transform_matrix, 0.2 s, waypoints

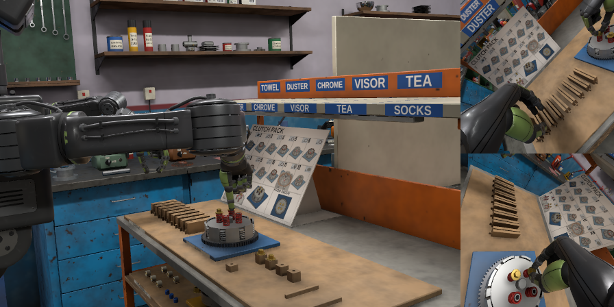R 537 -30 109, 0 -1 -100, 59 81 0, 0, tips 14 36 124, 17 55 125, 7 45 63, -10 42 56, -22 42 51. L 448 284 172, -2 -1 -100, -97 25 2, 21, tips 15 -29 125, 24 -65 126, 6 -64 125, -10 -41 66, -21 -39 59. Base. Camera -30 -1052 398, 48 87 -14, 87 -49 -5
right matrix: -0.808 0.589 0.000 0.537 0.589 0.808 -0.006 -0.030 -0.003 -0.005 -1.000 0.109; gripper: 0.000; thumb: 0.014 0.036 0.124; index: 0.017 0.055 0.125; middle: 0.007 0.045 0.063; ring: -0.010 0.042 0.056; little: -0.022 0.042 0.051
left matrix: -0.252 -0.968 -0.020 0.448 -0.968 0.252 -0.011 0.284 0.015 0.016 -1.000 0.172; gripper: 0.021; thumb: 0.015 -0.029 0.125; index: 0.024 -0.065 0.126; middle: 0.006 -0.064 0.125; ring: -0.010 -0.041 0.066; little: -0.021 -0.039 0.059
base: 0.000 0.000 0.000

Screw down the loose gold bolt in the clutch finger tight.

right matrix: -0.575 0.818 -0.002 0.537 0.818 0.575 -0.006 -0.030 -0.003 -0.005 -1.000 0.108; thumb: 0.017 0.055 0.118; index: 0.019 0.039 0.119; middle: 0.007 0.045 0.062; little: -0.021 0.042 0.051
left matrix: -0.252 -0.968 -0.020 0.448 -0.968 0.252 -0.010 0.284 0.015 0.017 -1.000 0.171; index: 0.024 -0.064 0.126
